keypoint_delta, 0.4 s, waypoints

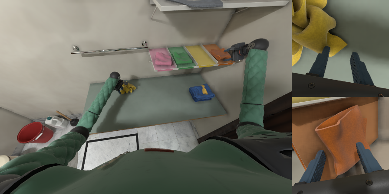R 640 445 720, -8 70 71, -11 -72 69, 59. L -259 791 635, 2 100 6, -36 7 -93, 40. Base. Head -9 54. Camera 1602, 0 82 58, 100 0 0

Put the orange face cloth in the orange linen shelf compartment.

R500497493501506491500503500 L500500500 B500500499 E500499
